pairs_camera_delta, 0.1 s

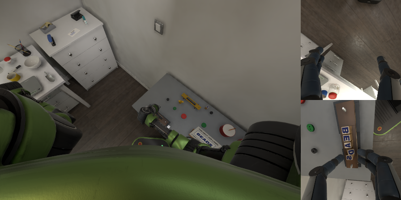R 36 102 961, 11 27 96, -69 71 -12, 32, tips 0 -25 146, 12 24 146, -12 24 147. L -721 99 789, 0 39 92, -8 92 -39, 126, tips 0 75 145, 12 -74 147, -12 -74 147. Base. Camera 1029, 0 -39 -92

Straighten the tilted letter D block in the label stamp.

R: position x=+0 y=+1 z=+3 rotation rx=+0.4 ry=+0.1 rz=-0.8 grip=-1 index index_x=+0 index_y=-1 index_z=+0 middle middle_x=+0 middle_y=+0 middle_z=+0 | L: position x=+0 y=+0 z=+0 rotation rx=+0.1 ry=+0.0 rz=+0.0 | base forward=+0 left=+0 turn_left=+0.0
